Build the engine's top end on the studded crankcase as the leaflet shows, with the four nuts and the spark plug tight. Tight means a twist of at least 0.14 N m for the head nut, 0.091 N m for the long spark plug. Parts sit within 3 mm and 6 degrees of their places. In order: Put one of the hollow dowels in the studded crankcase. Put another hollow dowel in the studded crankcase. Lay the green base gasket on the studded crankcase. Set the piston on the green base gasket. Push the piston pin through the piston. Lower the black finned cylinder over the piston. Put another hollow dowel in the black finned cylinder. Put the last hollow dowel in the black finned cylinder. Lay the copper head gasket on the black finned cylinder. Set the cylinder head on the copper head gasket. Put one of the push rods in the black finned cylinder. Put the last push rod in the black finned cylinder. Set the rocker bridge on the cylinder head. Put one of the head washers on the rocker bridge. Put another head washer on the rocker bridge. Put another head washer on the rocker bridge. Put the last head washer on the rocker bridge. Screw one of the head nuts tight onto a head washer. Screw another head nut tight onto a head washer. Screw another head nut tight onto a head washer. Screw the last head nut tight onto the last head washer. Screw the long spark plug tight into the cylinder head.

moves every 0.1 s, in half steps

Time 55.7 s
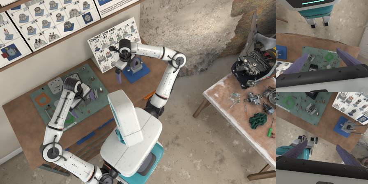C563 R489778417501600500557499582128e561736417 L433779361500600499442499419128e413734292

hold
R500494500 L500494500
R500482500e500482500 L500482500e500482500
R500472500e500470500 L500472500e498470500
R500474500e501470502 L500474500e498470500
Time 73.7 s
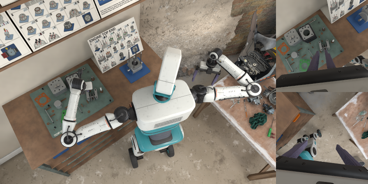C563 R625826432496598479598500479128e678773390 L420817409495594534599501513024e415784318

L532516514504534501500
L533518515504534499500
L534522513504534499500
L536526511502536499500
L539528508503536497500e502508499
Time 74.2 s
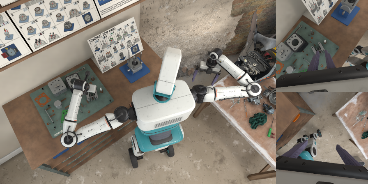C563 R625826432496598479598500479128e678773390 L430824412507593536598500479024e416785318

L539528508505534497500
L540528506505534497500
L542532504505536497500
L544532505505534497500
L545532503505534495500
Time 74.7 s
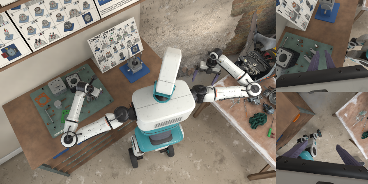C563 R625826432496598479598500479128e678773390 L442832414521591535586500449024e416785317

L545534501506534493500
L546536499506534493500
L546536497507534496500
L543534494507532496500
L539532493505530495500
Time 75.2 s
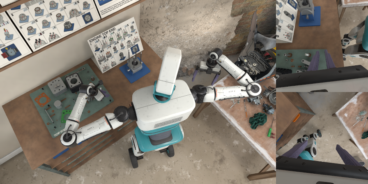C563 R625826432496598479598500479128e678773390 L454842413537588531566500424024e416785317

L528528495503524495500
L517524498503516497500
L511528499
L509534498500502500500e500504502
L504536499e499506504
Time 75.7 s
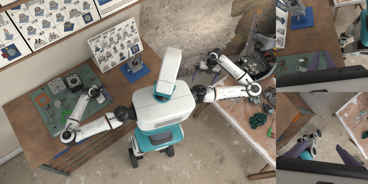C563 R625826432496598479598500479128e678773390 L459850413542586529557499418024e415785319

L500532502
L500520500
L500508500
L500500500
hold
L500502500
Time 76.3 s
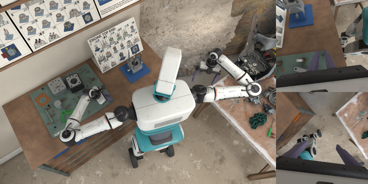C563 R625826432496598479598500479128e678773390 L458853413542586529557500418024e415785320

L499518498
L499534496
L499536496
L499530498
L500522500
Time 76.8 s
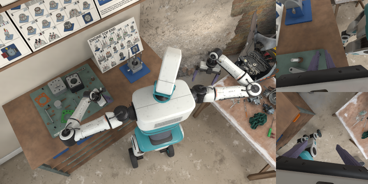C563 R625826432496598479598500479128e678773390 L458861412542586529557500418024e414784320

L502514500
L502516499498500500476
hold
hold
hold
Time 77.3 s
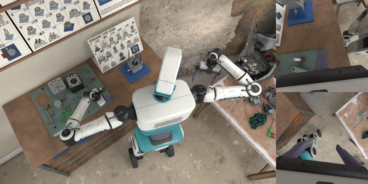C563 R625826432496598479598500479128e678773390 L457861413541586530558502418000e414784320

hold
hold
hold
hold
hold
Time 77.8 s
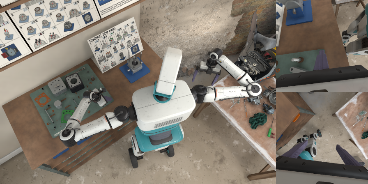C563 R625826432496598479598500479128e678773390 L458861412541586530557501418000e415784320

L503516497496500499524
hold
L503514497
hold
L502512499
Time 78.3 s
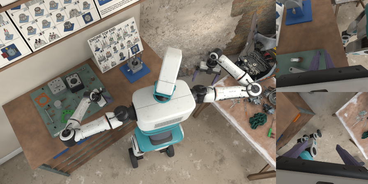C563 R625826432496598479598500479128e678773390 L458861412542586529557500418024e415784320

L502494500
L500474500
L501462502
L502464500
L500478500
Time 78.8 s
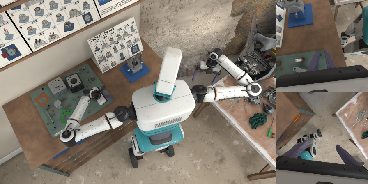C563 R625826432496598479598500479128e678773390 L458854412541586529558500418024e415784319

hold
L500500500
hold
L500498500
L500476500
L501458504
L497470512498502500500
